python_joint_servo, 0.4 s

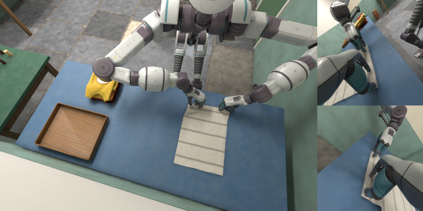R joints 115 43 -104 139 43 -49 28, 480 40 23, 21 1 -98, 20 98 5, 24, tips 21 27 153, 22 89 154, 9 54 93. L joints 128 82 -116 132 101 -39 -56, 496 244 23, 20 -4 -98, 0 100 -4, 26, tips 21 -26 153, 22 -90 155, 9 -54 93. Torso joints 351. Base. Camera 952 -145 1053, -39 -6 -92, -11 99 -2
right.servo_j([2.008, 0.759, -1.822, 2.422, 0.743, -0.852, 0.494])
right.gripper.move(0.024)
right.move_thumb(0.021, 0.027, 0.153)
right.move_index(0.022, 0.089, 0.154)
right.move_middle(0.009, 0.054, 0.093)
left.servo_j([2.233, 1.432, -2.024, 2.311, 1.765, -0.678, -0.981])
left.gripper.move(0.026)
left.move_thumb(0.021, -0.026, 0.153)
left.move_index(0.022, -0.090, 0.155)
left.move_middle(0.009, -0.054, 0.093)
torso.move(0.351)
base.move(0.000, 0.000, 0.000)

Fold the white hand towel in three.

right.servo_j([2.002, 0.761, -1.824, 2.417, 0.738, -0.847, 0.490])
right.gripper.move(0.026)
right.move_thumb(0.022, 0.025, 0.154)
right.move_index(0.022, 0.090, 0.154)
right.move_middle(0.008, 0.054, 0.093)
left.servo_j([2.226, 1.428, -2.026, 2.310, 1.758, -0.670, -0.979])
left.move_thumb(0.021, -0.027, 0.153)
left.move_index(0.022, -0.089, 0.155)
